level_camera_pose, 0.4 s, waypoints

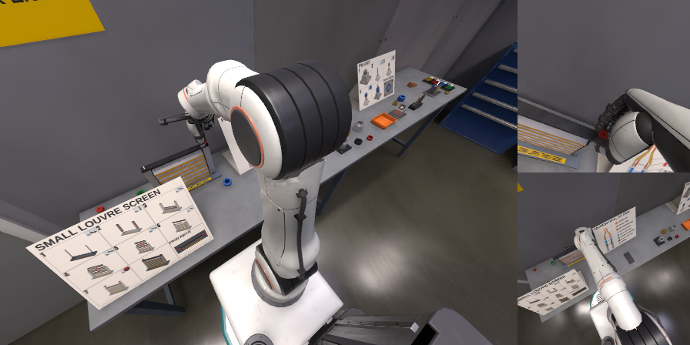R -245 545 599, -2 100 0, -37 0 93, 15, tips 21 49 175, 34 79 176, 9 91 178, -14 61 79, -31 59 72. Base. Head -34 52. Camera 778, 0 79 62, 100 0 0
R439636400498600500463500593015t500500500i500500500m500500500r500500500l500500500 B500500500 E500500

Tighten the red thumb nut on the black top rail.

R439637400500600500500500600000t504513496i499497500m499490496r500500499l501500500
